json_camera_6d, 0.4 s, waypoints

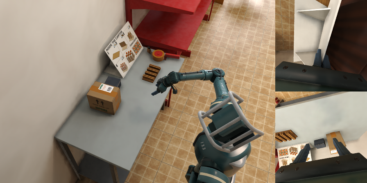R 124 -14 1727, -52 35 78, -39 72 -58, 77. L -239 671 1246, -20 90 40, -37 31 -88, 3. Base. Camera 2432, -1 -63 -78
{"right": {"position": [0.124, -0.014, 1.727], "rotation": [0.764, 0.600, 0.238, -0.386, 0.720, -0.576], "gripper": 0.077}, "left": {"position": [-0.239, 0.671, 1.246], "rotation": [0.909, 0.319, -0.270, -0.369, 0.309, -0.877], "gripper": 0.003}, "base": [0.000, 0.000, 0.000]}

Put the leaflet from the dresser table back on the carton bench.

{"right": {"position": [0.124, -0.014, 1.727], "rotation": [0.763, 0.600, 0.238, -0.386, 0.720, -0.577], "gripper": 0.077}, "left": {"position": [-0.200, 0.591, 1.246], "rotation": [0.945, 0.248, -0.212, -0.287, 0.323, -0.902], "gripper": 0.000}, "base": [0.000, 0.000, 0.000]}
